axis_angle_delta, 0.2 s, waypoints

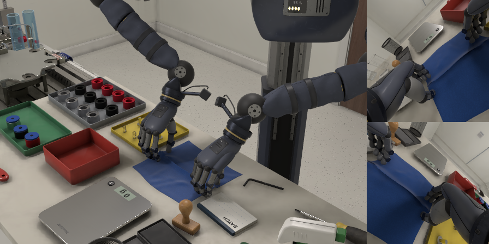R 329 -379 15, 3 3 -100, 79 -62 0, 34, tips 14 22 124, 21 72 126, 4 72 125, -13 73 121, -27 74 109. L 463 -250 15, -3 -3 -100, -59 81 -1, 35, tips 15 -22 124, 21 -72 126, 4 -72 125, -13 -73 122, -28 -75 109. Camera 1474 -232 788, -86 -7 -51, -7 100 -1

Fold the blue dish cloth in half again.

right position: -0.1 -0.1 -0.2; rotation: 0.46 0.86 -0.23 0.3; gripper: 2.1; thumb: 0.1 0.7 0.1; index: 0.0 -1.0 0.0; middle: 0.0 -0.7 0.1; ring: 0.0 -0.8 0.0; little: 0.0 -0.8 0.0
left position: 0.0 0.0 -0.3; rotation: 0.55 0.66 0.52 0.2; gripper: 2.0; thumb: 0.0 -0.8 0.0; index: 0.0 1.0 0.0; middle: 0.0 0.8 0.0; ring: 0.0 1.0 0.0; little: 0.0 0.7 0.0
